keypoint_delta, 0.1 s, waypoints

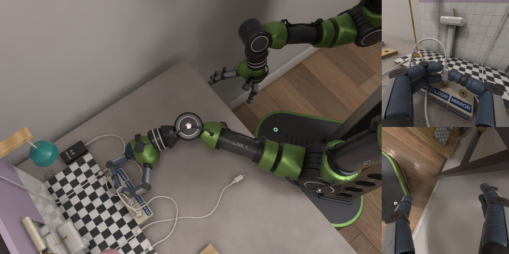R 118 1007 548, -46 88 -8, -85 -41 32, 126, tips 0 -75 146, 12 74 147, -12 74 147. L -190 850 179, -49 13 -86, -87 0 49, 9, tips 0 13 129, 12 -12 131, -12 -12 131. Camera 1684, -2 92 38, 100 2 0

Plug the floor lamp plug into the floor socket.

R500500500501499500501501500 L498507500504500498497500503t500499499i500502500m500502499
